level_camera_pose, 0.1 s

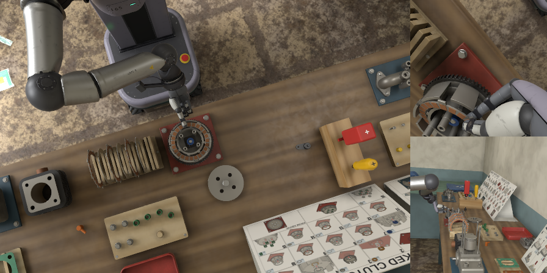R -58 1033 154, 30 13 -95, 7 99 15, 0, tips 13 33 105, 14 44 106, 5 38 55, -8 36 48. Base. Camera 1122, 0 99 11, 100 0 0
R486758288530513405507599515000t500500500i500500500m500500500r500500500 B500500500

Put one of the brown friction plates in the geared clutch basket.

R485761289530516406506598519000t501509497i501491497
